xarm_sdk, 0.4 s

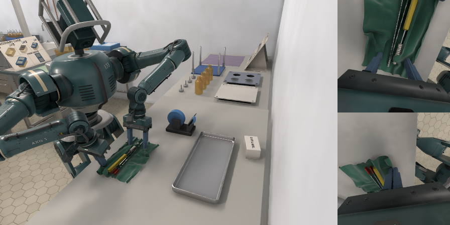R 325 -173 904, -7 27 -96, -97 -26 0, 2. L 341 -8 895, 6 -20 -98, -96 -26 0, 61. Base. Camera 933 -485 1440, -57 67 -48, 77 63 -5
right.set_servo_cartesian([325.1, -173.0, 903.8, -179.8, 16.0, -74.8])
right.set_gripper_position(12)
left.set_servo_cartesian([341.3, -8.0, 895.0, -179.8, -11.7, -74.8])
left.set_gripper_position(473)
base.move(0.0, 0.0, 0.0)

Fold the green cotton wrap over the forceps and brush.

right.set_servo_cartesian([325.4, -173.1, 903.5, -179.9, 16.0, -74.8])
right.set_gripper_position(21)
left.set_servo_cartesian([341.5, -7.1, 903.0, -180.3, -11.6, -74.7])
left.set_gripper_position(419)
